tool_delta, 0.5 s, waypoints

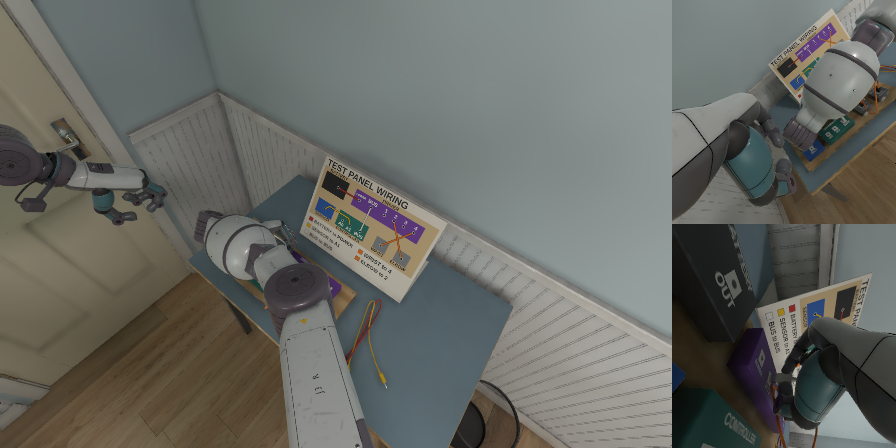R -118 842 515, 65 61 -45, 64 -13 75, 3, tips 24 40 134, 27 70 136, 9 56 77. L -433 574 455, 0 100 0, -77 0 -63, 10, tips 25 -37 133, 26 -80 135, 8 -54 93. Base. Camera 910, 3 80 61, 100 -3 0

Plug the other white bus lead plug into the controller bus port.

R499500501502500499497t501510496i502490495m500500500 L500500500500500500501i500500500m500500500 B500500500
